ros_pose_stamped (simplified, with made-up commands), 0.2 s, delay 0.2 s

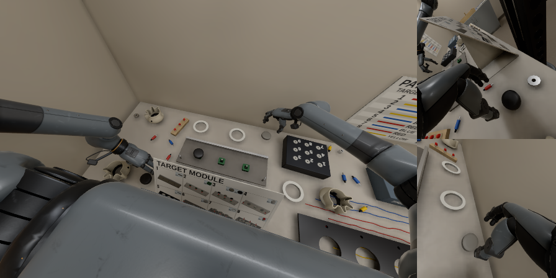R 658 -169 103, 0 0 -100, 62 78 1, 70, tips 16 3 124, 27 90 124, 6 90 125, -13 40 67. L 253 363 87, 1 0 -100, 0 100 0, 70, tips 17 -3 124, 28 -90 125, 6 -90 125, -13 -40 66. Base. Head 17 57. Camera 116 20 690, 52 16 -84, 29 -96 0
right_pose: {position: {x: 0.6579, y: -0.1688, z: 0.1029}, orientation: {x: 0.329, y: 0.944, z: 0.002, w: 0.001}}
right_gripper: {position: 0.0698}
right_thumb: {thumb_x: 0.0163, thumb_y: 0.0035, thumb_z: 0.1237}
right_index: {index_x: 0.0275, index_y: 0.0897, index_z: 0.1244}
right_middle: {middle_x: 0.0056, middle_y: 0.0898, middle_z: 0.1245}
right_ring: {ring_x: -0.0131, ring_y: 0.0403, ring_z: 0.0665}
left_pose: {position: {x: 0.2526, y: 0.3631, z: 0.0865}, orientation: {x: 0.002, y: 1.000, z: 0.000, w: 0.003}}
left_gripper: {position: 0.0699}
left_thumb: {thumb_x: 0.0168, thumb_y: -0.0034, thumb_z: 0.1238}
left_index: {index_x: 0.0275, index_y: -0.0900, index_z: 0.1248}
left_middle: {middle_x: 0.0056, middle_y: -0.0897, middle_z: 0.1248}
left_ring: {ring_x: -0.0131, ring_y: -0.0404, ring_z: 0.0664}
base: {forward: 0.0000, left: 0.0000, turn_left: 0.000}
head: {pan: 0.299, tilt: 1.000}

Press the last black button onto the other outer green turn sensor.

right_pose: {position: {x: 0.6581, y: -0.1686, z: 0.1029}, orientation: {x: 0.329, y: 0.944, z: 0.002, w: 0.001}}
right_gripper: {position: 0.0700}
right_thumb: {thumb_x: 0.0164, thumb_y: 0.0033, thumb_z: 0.1236}
right_index: {index_x: 0.0277, index_y: 0.0899, index_z: 0.1244}
right_middle: {middle_x: 0.0056, middle_y: 0.0900, middle_z: 0.1245}
right_ring: {ring_x: -0.0132, ring_y: 0.0403, ring_z: 0.0666}
left_pose: {position: {x: 0.2227, y: 0.3757, z: 0.0544}, orientation: {x: 0.007, y: 1.000, z: -0.002, w: -0.001}}
left_gripper: {position: 0.0698}
left_thumb: {thumb_x: 0.0169, thumb_y: -0.0036, thumb_z: 0.1239}
left_index: {index_x: 0.0274, index_y: -0.0904, index_z: 0.1248}
left_middle: {middle_x: 0.0056, middle_y: -0.0894, middle_z: 0.1248}
left_ring: {ring_x: -0.0133, ring_y: -0.0404, ring_z: 0.0665}
